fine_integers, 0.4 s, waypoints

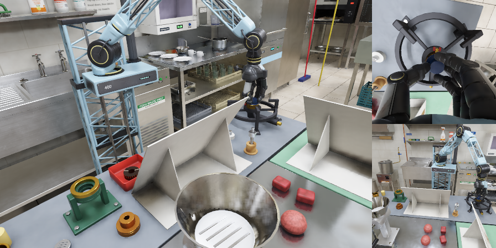R 636 480 123, -1 8 -100, -15 98 8, 31, tips 0 -20 174, 30 9 173, 0 34 179, -30 10 173. Camera 1333 -409 587, -72 50 -48, 59 80 -5
63628,47986,12335,2420,-31210,-1309,3055,0,-2022,17374,3034,926,17338,0,3362,17902,-3034,1036,17331

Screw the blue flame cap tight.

63032,48388,12229,-9432,-30165,-1177,1602,0,-557,16852,3034,1210,17447,0,1128,17427,-3034,1327,17456
